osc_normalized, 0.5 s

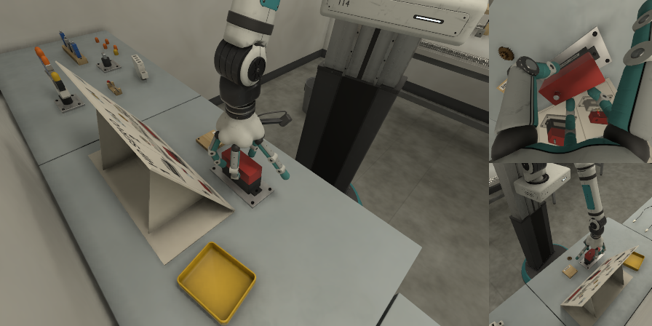R 522 -92 896, -3 -1 -100, 98 -18 -2, 64, tips 0 -40 147, 113 -37 129, 24 32 146, -24 32 147, -109 -35 133. Base. Camera 862 157 1334, -57 -39 -73, -59 81 3

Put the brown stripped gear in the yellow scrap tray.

[-0.024, 0.000, 0.205, 0.006, -0.017, -0.006, 0.19, 0.000, 0.000, 0.000, 0.000, 0.000, 0.000, 0.000, 0.000, 0.000, 0.000, 0.000, 0.000, -0.008, -0.004, -0.012, 0.000, 0.000, 0.000]
